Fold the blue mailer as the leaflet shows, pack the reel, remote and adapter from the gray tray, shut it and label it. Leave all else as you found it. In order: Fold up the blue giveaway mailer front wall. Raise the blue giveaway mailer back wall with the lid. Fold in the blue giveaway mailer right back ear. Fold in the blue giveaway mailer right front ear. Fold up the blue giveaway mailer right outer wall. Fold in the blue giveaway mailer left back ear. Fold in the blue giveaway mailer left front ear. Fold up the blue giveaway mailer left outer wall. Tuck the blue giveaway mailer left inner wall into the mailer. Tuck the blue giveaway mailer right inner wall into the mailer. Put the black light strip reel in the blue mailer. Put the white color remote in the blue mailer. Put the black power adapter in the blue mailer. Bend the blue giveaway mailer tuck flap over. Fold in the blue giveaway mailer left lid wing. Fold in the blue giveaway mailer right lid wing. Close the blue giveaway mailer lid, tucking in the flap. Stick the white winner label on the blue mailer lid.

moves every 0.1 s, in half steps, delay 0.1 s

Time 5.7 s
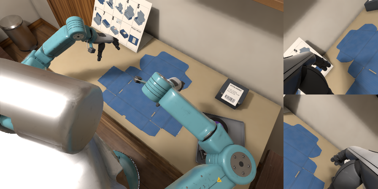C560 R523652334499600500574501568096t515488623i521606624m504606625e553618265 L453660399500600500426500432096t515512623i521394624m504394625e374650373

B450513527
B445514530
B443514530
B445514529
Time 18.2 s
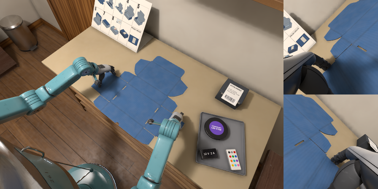C560 R537703319497600497562504579096t515488623i521606624m504607625e497674237 L449703389498600497438496422096t515512623i521394624m504393625e374672336

R486474483m500496500 L488474484m500503500
R500450497 L499448498
R505458503m500501500 L501456504m500499500
Rm500502500 L501484502
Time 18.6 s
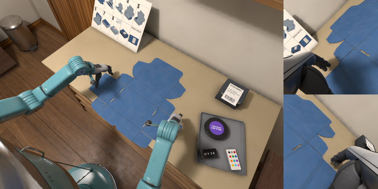C560 R535696317496600496562505578096t515488623i521606624m504604625e498673237 L447696387497600496438495422096t515512623i521394624m504395625e373671338

Rm500502500
hold
R495500504500496497500 L501498494502500499500t500498501i500503501m500503500
R472494522502474493500 L501490456510506490500t500492501i500508501m500508500
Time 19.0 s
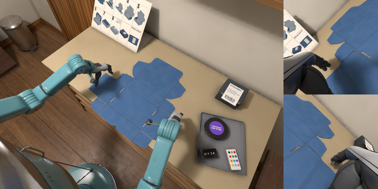C560 R535696318497600496561505579096t515488623i521606624m504606625e498673237 L447696387497600496438495422096t515512623i521395624m504395625e373671337

R447490542504450489500 L497480413519512479500t500488501i500511501m500512500
R435486549504440486500 L494480390524516473500t500487501i500512500m500512500
R435488549506438485500 L495486384525516470500i500511500m500512500
R439492549507436487500 L496496386525518470500i500512500m500512500
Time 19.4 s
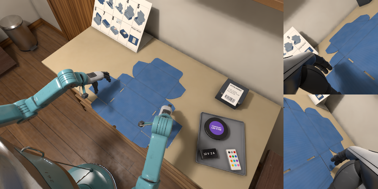C560 R523694327507600500525498597096t515488623i521606624m504606625e498672239 L447692367516598512432520430072t515497626i521410625m504410625e360681325

R441492547507436487500 L498502384526518469500t500497498i500512500m500512500
R439490546507436487500 L500508385529518466500t500493499i500511500m500512500
R439492546506436488500 L502514386531520465500t500490500i500505500m500505500
R439492546506438488500 L498522389530522464500t500489500i500505500m500505500
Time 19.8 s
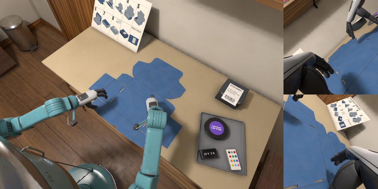C560 R510692337515598510478494597096t515488623i521606624m504606625e499669243 L448693343540587528431549446052t515490624i521423626m504423625e344687305

R441492547506438485500 L496530396528520465500t500494500i500501500m500501500
R439494546506436485500 L498542433520514477500t500492499i500508499m500505499e460494411
R439502546506438488500e504468543 L503554475t500499500i500502500m500502500e490498455
R455536536504454492500e498480530 L512552508t500499500m500501500
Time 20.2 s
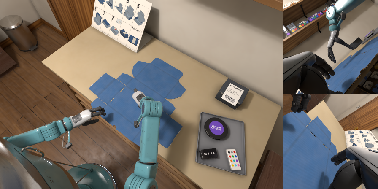C560 R497691348518596522436495577096t515488623i521606624m504606625e499663252 L448700329557574535437567461039t515482624i521429625m504427625e335687287

R472566522503474495500 L519542523t501486498i500508499m500505499
R486558508500488497500 L527524534t500498500i500499500m500500501
R495534504 L530512538t499500500m500499500
R501520502 L520504525t499505501
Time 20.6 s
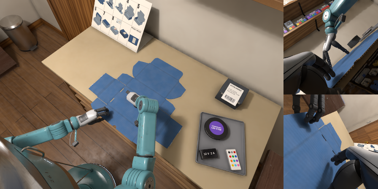C560 R494701351518595525427496568096t515488623i521606624m504606625e497663255 L454706336557574535437567461034t515477624i521429625m504428625e341689291

R500518500 Lm500499500
R499516498
R500518500 L498500501
R502522499500500500500
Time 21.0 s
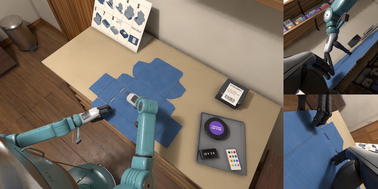C560 R493704351518595525427496568096t514485622i521606624m504606625e496664255 L454706337557574535437567461038t515480624i521427625m504427625e341689292

R504526499t502502501 L501498502
R506526498t502503501 L501488502498496504500
Rt503505502 L502474503496492508500
Rt504505502 L505468506495488509500
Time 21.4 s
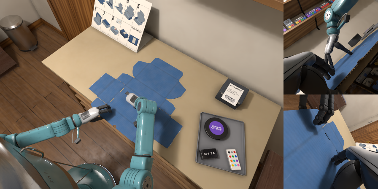C560 R493704351519595525427497568096t513484622i521606624m504606625e496664255 L454703337554576536436565459039t515480625i521427625m504427625e342689293

Rt504506502 L505466506493486511500t500499500
Rt504507502 L505464509492486512500
Rt505507503 L506464511490484510500t500496499
Rt505508503 L507468515492484512500t500495499e542504520
